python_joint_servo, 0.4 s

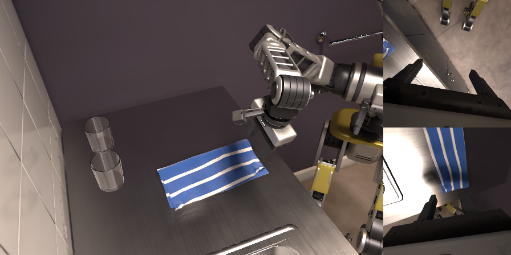R joints -45 146 54 68 -63 116 63, 458 -325 1083, -23 -26 -94, -62 -71 34, 50. L joints 114 0 -68 81 112 -114 90, 337 -55 1102, 0 0 -100, 0 100 0, 110. Torso joints 305. Camera 1041 -223 1637, -68 -33 -66, -41 91 -3
right.servo_j([-0.791, 2.551, 0.941, 1.183, -1.101, 2.017, 1.102])
right.gripper.move(0.050)
left.servo_j([1.988, 0.006, -1.184, 1.413, 1.959, -1.989, 1.574])
left.gripper.move(0.110)
torso.move(0.305)

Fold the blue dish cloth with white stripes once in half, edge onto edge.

right.servo_j([-0.761, 2.470, 0.937, 1.324, -1.092, 1.952, 1.171])
right.gripper.move(0.042)
left.servo_j([1.989, 0.004, -1.185, 1.412, 1.959, -1.989, 1.574])
